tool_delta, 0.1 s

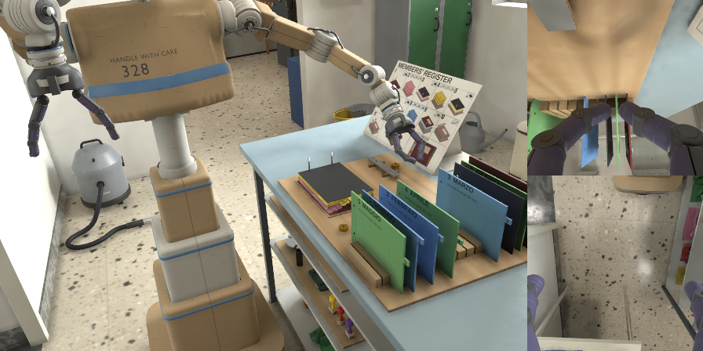R -395 286 771, 0 100 0, 94 0 34, 126, tips 0 -74 146, 0 74 147. L 398 593 1175, 25 64 -72, 95 0 32, 6, tips 0 12 146, 0 -11 146. Base. Camera 679, -5 46 89, 99 10 0

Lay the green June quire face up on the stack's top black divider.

R499500500 L500500501500500500499t500500500i500500500 B538500500
